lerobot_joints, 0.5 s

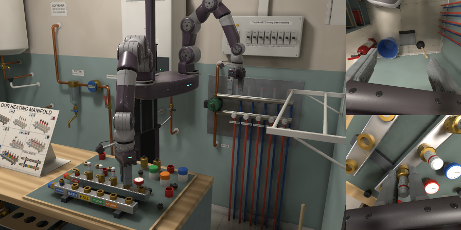R joints 52 62 22 64 0 31 -121, 355 -560 954, 0 0 -100, -94 35 0, 23. L joints 15 0 35 119 0 26 -15, 324 256 1153, 0 0 -100, 0 100 0, 94. Torso joints 912. Base. Camera 1166 -1248 1505, -62 73 -28, 76 65 0
{"right_j1.pos": 51.6, "right_j2.pos": 61.7, "right_j3.pos": 22.5, "right_j4.pos": 64.3, "right_j5.pos": 0.1, "right_j6.pos": 31.5, "right_j7.pos": -121.1, "right_grip.pos": 25, "left_j1.pos": 14.8, "left_j2.pos": 0.3, "left_j3.pos": 34.6, "left_j4.pos": 118.7, "left_j5.pos": 0.1, "left_j6.pos": 26.4, "left_j7.pos": -14.9, "left_grip.pos": 100, "t1.pos": 911.9, "forward.pos": 0.0, "left.pos": 0.0, "turn_left.pos": 0.0}

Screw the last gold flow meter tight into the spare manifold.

{"right_j1.pos": 51.6, "right_j2.pos": 61.8, "right_j3.pos": 22.6, "right_j4.pos": 64.0, "right_j5.pos": 0.3, "right_j6.pos": 31.7, "right_j7.pos": -54.5, "right_grip.pos": 0, "left_j1.pos": 14.7, "left_j2.pos": 0.4, "left_j3.pos": 34.6, "left_j4.pos": 118.7, "left_j5.pos": 0.0, "left_j6.pos": 26.4, "left_j7.pos": -14.7, "left_grip.pos": 100, "t1.pos": 912.0, "forward.pos": 0.0, "left.pos": -0.2, "turn_left.pos": 0.0}
